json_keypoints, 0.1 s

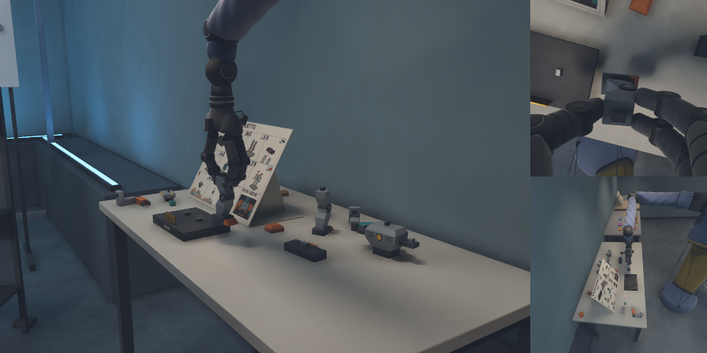R 636 -502 166, 0 0 -100, -57 -82 0, 27, tips 0 -25 175, 15 25 177, -15 24 178. Base. Camera -555 -810 437, 96 16 -21, 17 -99 0
{"arm": {"points": [636.4, -501.9, 286.3, 649.3, -482.8, 166.2, 622.8, -521.3, 166.3], "thumb": [0.0, -24.6, 175.4], "index": [15.2, 25.4, 177.5], "middle": [-15.2, 23.9, 177.6]}, "base": [0.0, 0.0, 0.000]}

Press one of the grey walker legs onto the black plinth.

{"arm": {"points": [642.2, -493.2, 290.5, 652.9, -481.5, 170.5, 630.5, -504.8, 170.6], "thumb": [0.0, -1.5, 166.1], "index": [15.2, 6.8, 171.4], "middle": [-15.2, 4.2, 170.8]}}
